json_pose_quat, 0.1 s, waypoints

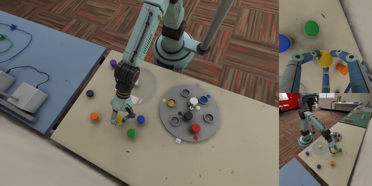R 619 3 59, 54 0 -84, 42 -87 27, 34, tips 0 -25 146, 20 11 145, -23 15 146. Base. Camera 692 204 703, -34 -25 -91, -49 87 -6
{"arm": {"position": [0.619, 0.003, 0.059], "rotation": [0.073, 0.927, 0.246, 0.274], "gripper": 0.034, "thumb": [0.000, -0.025, 0.146], "index": [0.020, 0.011, 0.145], "middle": [-0.023, 0.015, 0.146]}, "base": [0.000, 0.000, 0.000]}

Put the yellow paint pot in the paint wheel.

{"arm": {"position": [0.582, 0.035, 0.080], "rotation": [0.078, 0.928, 0.240, 0.274], "gripper": 0.019, "thumb": [0.000, -0.011, 0.141], "index": [0.007, 0.003, 0.138], "middle": [-0.006, 0.002, 0.138]}, "base": [-0.001, 0.000, 0.000]}
